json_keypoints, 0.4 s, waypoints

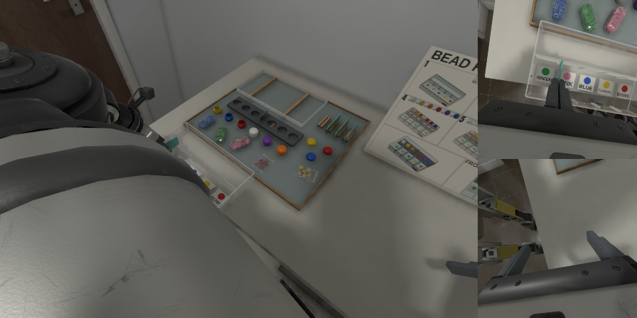R 350 -111 943, -4 50 -86, 100 8 0, 110. L 188 498 869, 40 5 -91, 13 -99 0, 1. Base. Head 50 53. Camera 88 57 1343, 39 46 -80, 77 -64 0
{"right": {"points": [355.3, -171.5, 1046.8, 285.7, -116.9, 942.9, 415.2, -106.0, 943.2]}, "left": {"points": [139.8, 491.5, 978.2, 189.6, 487.0, 868.6, 186.8, 508.1, 868.5]}, "base": [0.0, 0.0, 0.000], "head": [0.873, 0.921]}

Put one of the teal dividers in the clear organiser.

{"right": {"points": [355.3, -171.5, 1046.8, 285.7, -116.9, 942.9, 415.2, -106.0, 943.1]}, "left": {"points": [140.8, 492.0, 956.6, 190.5, 488.2, 847.0, 187.9, 508.1, 846.9]}}
